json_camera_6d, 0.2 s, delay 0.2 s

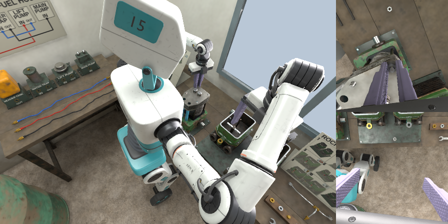R 267 79 561, -1 58 81, 49 71 -51, 128. L 177 -165 1045, -1 58 81, 92 -31 23, 16. Base. Camera 1036, 1 -58 -81
{"right": {"position": [0.267, 0.079, 0.561], "rotation": [0.871, -0.396, 0.291, 0.491, 0.709, -0.506], "gripper": 0.128}, "left": {"position": [0.177, -0.165, 1.045], "rotation": [-0.391, -0.749, 0.535, 0.920, -0.315, 0.232], "gripper": 0.016}, "base": [0.000, 0.000, 0.000]}

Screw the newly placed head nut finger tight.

{"right": {"position": [0.267, 0.079, 0.561], "rotation": [0.871, -0.396, 0.291, 0.491, 0.709, -0.506], "gripper": 0.128}, "left": {"position": [0.177, -0.164, 1.045], "rotation": [0.473, -0.713, 0.517, 0.881, 0.386, -0.273], "gripper": 0.000}, "base": [0.000, 0.000, 0.000]}
